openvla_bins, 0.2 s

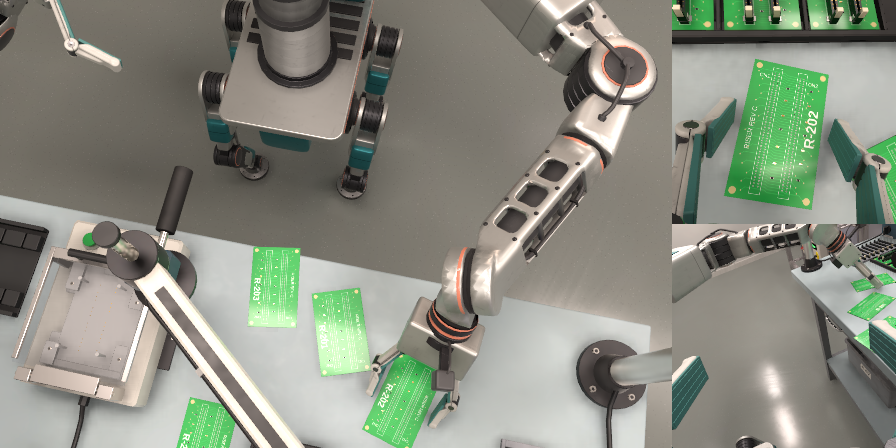R -250 -276 817, 87 46 17, -43 88 -20, 144. L 104 265 917, -26 74 62, -89 -43 14, 90. Camera 974, -1 -30 -95

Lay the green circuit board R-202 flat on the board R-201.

128 128 128 128 128 128 255 128 128 128 128 128 128 134
